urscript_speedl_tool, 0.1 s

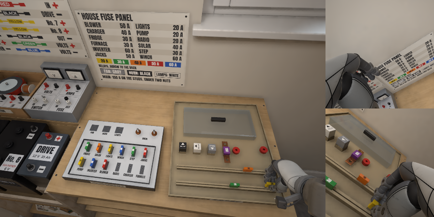R 329 639 221, 0 100 0, 7 0 100, 2, tips 17 40 134, 26 59 135, 7 57 136, -11 44 62. L -245 91 437, 0 100 0, -2 0 -100, 104, tips 9 10 133, 25 -112 135, 7 -113 135, -11 -113 131. Base. Camera 711, -2 76 65, 100 3 0

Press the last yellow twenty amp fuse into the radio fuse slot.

speedl(in_tool([0.140, 0.022, -0.124, 0.00, -0.03, -0.52]), a=5) # right
rq_move(255) # right
set_thumb([0.000, 0.000, 0.000]) # right
set_index([0.000, 0.000, 0.000]) # right
set_middle([0.000, 0.000, 0.000]) # right
set_ring([0.000, 0.000, 0.000]) # right
speedl(in_tool([0.000, 0.000, 0.000, 0.00, 0.00, 0.00]), a=5) # left
rq_move(0) # left
set_thumb([0.000, 0.000, 0.000]) # left
set_index([0.000, 0.000, 0.000]) # left
set_middle([0.000, 0.000, 0.000]) # left
set_ring([0.000, 0.000, 0.000]) # left
set_base([0.000, 0.000, 0.00])
